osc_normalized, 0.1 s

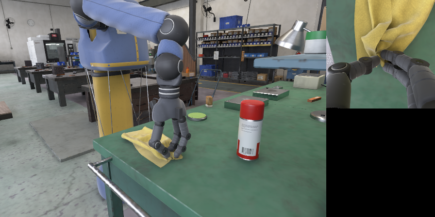R 1004 -434 871, 0 -1 -100, 7 100 -1, 2, tips 0 -12 171, 15 9 173, -15 15 174. Camera 1411 -822 1175, -72 64 -28, 67 74 -3

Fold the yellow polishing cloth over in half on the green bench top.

[0.000, 0.000, 0.000, 0.000, 0.000, 0.000, 0.86, 0.000, -0.006, 0.002, 0.000, 0.000, 0.000, 0.000, 0.000, 0.000]
